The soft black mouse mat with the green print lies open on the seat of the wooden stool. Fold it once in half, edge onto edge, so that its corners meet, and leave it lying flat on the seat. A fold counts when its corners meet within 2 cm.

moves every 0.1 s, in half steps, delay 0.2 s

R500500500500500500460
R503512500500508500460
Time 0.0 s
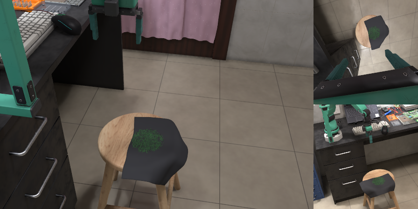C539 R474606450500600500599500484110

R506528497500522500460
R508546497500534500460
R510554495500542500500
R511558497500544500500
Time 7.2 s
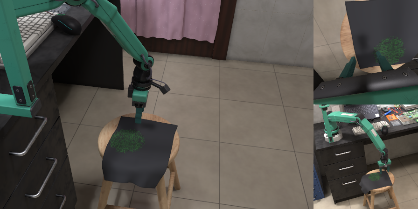C539 R489693472494600496490495401060

hold
hold
hold
R517514494500510500530
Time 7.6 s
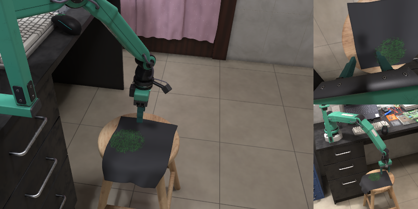C539 R489693472494600496490495401060

R531528487499520499500
R535542483499522499500
R526546486500518497500
R516542488
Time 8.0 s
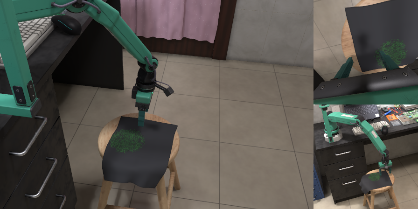C539 R492697471493600496482495402090

R507536490
R501522487
R496512480500500500500
R495500476
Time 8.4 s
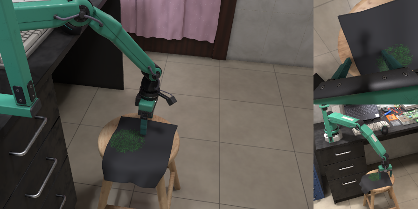C539 R494703469494600496477495403090

R493494475
R494488473
R494484473
R494478473
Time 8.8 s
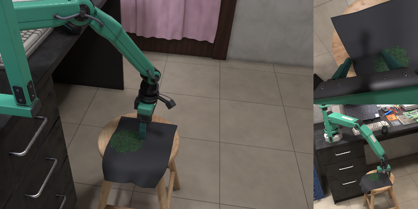C539 R493702465494600496478495403090

R493478472
R493482472
R493492472
R495502476500500500500
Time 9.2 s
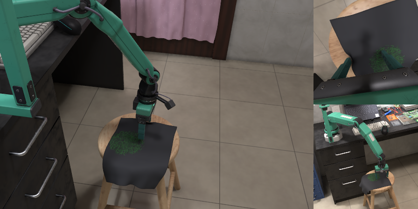C539 R492699460494600497478495403090

R495510485
R500512503
R505510524
R511506545501500496500
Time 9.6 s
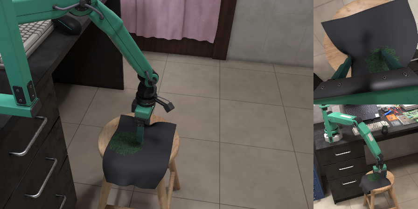C539 R492700457494600497478495403090

R513506560504500493500
R515510567505500491500
R513516566505500491500
R511514548504500493500
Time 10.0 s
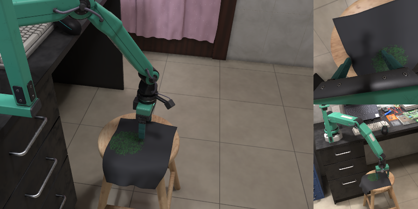C539 R494701466497600498478497403090

R506508527
hold
hold
hold
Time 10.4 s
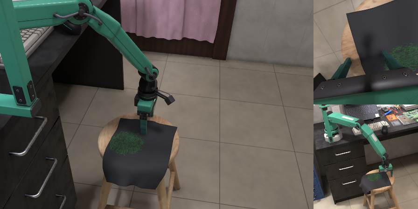C539 R495703472500600500477500403090

hold
R500500500500500500460
R500500500500500500460
R500500500500500500460
R500500500500500500460
R500500500500500500460
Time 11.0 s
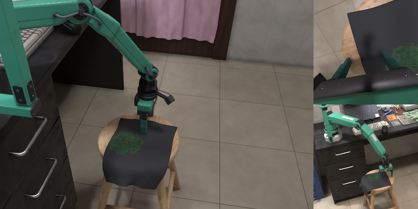C539 R495703472500600500477500403075

R500500500500500500460
R500500500500500500475
hold
hold
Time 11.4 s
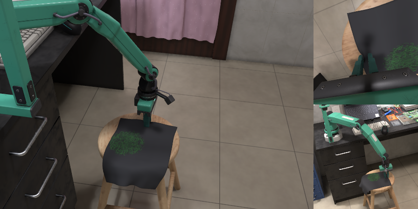C539 R495703472500600500477500403002

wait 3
R500500503
R499492513
R497484527
R495476547
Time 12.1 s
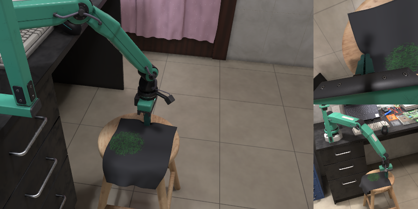C539 R495703472500600500477500403002

R493472564500498500500
R494472578500496500500
R497476584501494499500
R500480589503494497500
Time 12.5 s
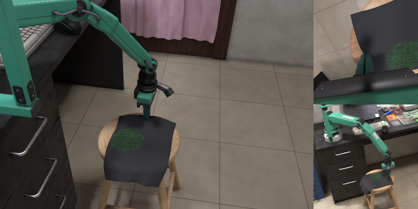C539 R494699481500600500478500402002

R504484590504494496500
R509488592507494493500
R510492587508494491500
R507496563508496491500
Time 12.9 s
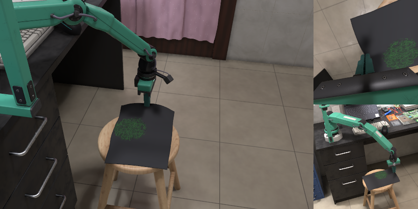C539 R495696496502600502482502402002

R505498537
hold
hold
R500500503500500500500
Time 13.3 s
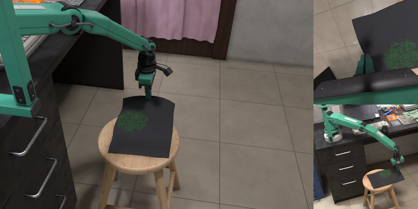C539 R496695504505600505483506402002

hold
R500500500
hold
R498500482499496501500
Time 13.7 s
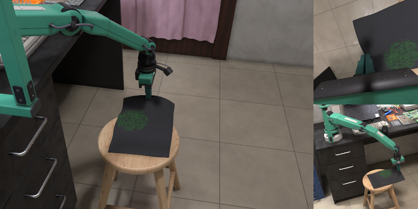C539 R496695504505600505483506402002

R490498448495490506500
R485498419492486509500
R482498398492488509500
R480498388493492507500
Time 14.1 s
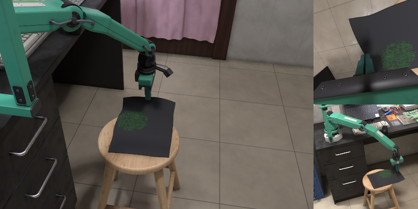C539 R495695498503600503487503401002

R484498380
R486500379
R488500376499498501500
R488500376
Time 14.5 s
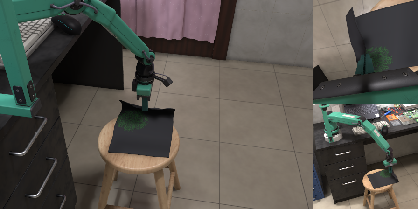C539 R492695479500600500490500400002

R488500376
R488502376
R487504377
R489508382
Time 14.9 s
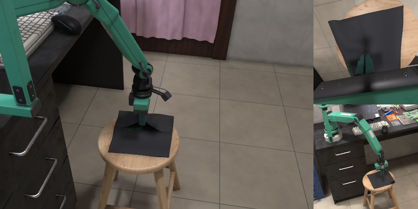C539 R490695459500600500491500400002

R489516393
R491522408
R492528431
R495530452
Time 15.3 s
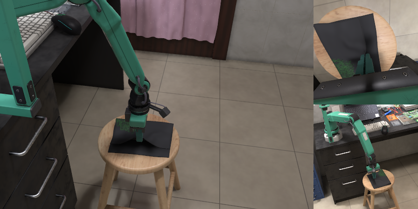C539 R489697441500600500491500400002

R497522473
hold
hold
hold
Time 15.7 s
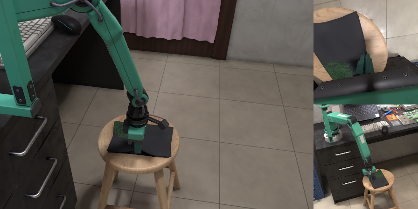C539 R488701435500600500491500400002

hold
R500500500500500500525
hold
hold
hold
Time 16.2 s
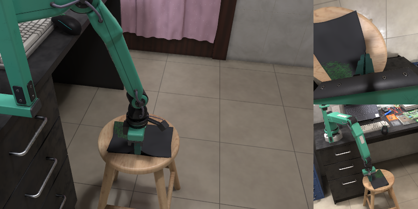C539 R488701435500600500491500400015

R500496500
R500480500
R499462501
R496442502
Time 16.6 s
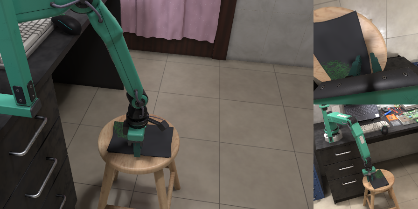C539 R488701435500600500491500400027

R494424503
R489408503
R482398505
R472392507
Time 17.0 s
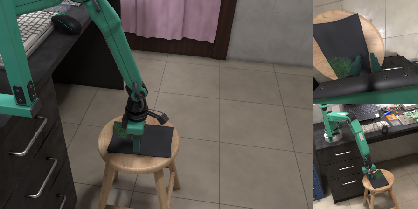C539 R487691435500600500491500400027

R464392510
R450396514
R443410516
R454438512
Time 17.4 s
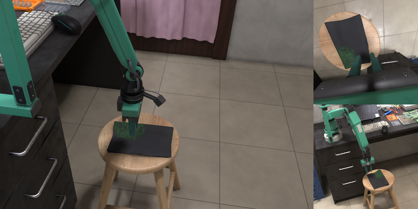C539 R483674436500600500491500400027

hold
hold
hold
R499500501
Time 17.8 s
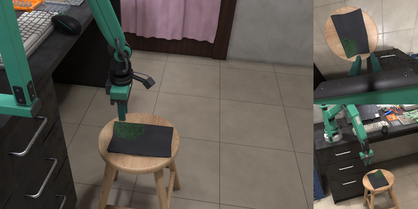C539 R476664438500600500491500400027

hold
hold
hold
hold
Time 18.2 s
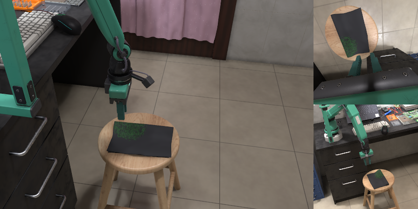C539 R476664438500600500491500400027

hold
hold
hold
hold
